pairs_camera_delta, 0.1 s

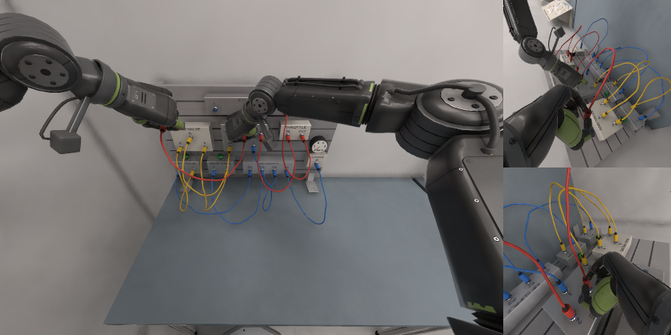R -24 -99 581, 20 11 97, -96 24 17, 2, tips 19 34 106, 19 57 108, 6 45 63, -11 43 56, -22 41 51. L -217 -100 420, -29 10 95, -96 -3 -28, 3, tips 17 -33 107, 18 -58 108, 7 -45 64, -10 -43 57, -21 -41 52. Base. Head 0 40. Camera 1445, 0 -76 -65

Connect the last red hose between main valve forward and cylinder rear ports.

R: position x=+0 y=-5 z=+5 rotation rx=+0.1 ry=+0.1 rz=+0.1 grip=-2 thumb thumb_x=+1 thumb_y=+17 thumb_z=-10 index index_x=+4 index_y=-17 index_z=-11 middle middle_x=+0 middle_y=+0 middle_z=+0 ring ring_x=+0 ring_y=+0 ring_z=+0 little little_x=+1 little_y=+0 little_z=+1 | L: position x=+0 y=+0 z=+1 rotation rx=-0.1 ry=+0.0 rz=+0.0 grip=-3 thumb thumb_x=+0 thumb_y=-3 thumb_z=-1 index index_x=+0 index_y=+4 index_z=-2 middle middle_x=+0 middle_y=+0 middle_z=+0 ring ring_x=+0 ring_y=+0 ring_z=+0 little little_x=+0 little_y=+0 little_z=+0 | base forward=+0 left=+0 turn_left=+0.0
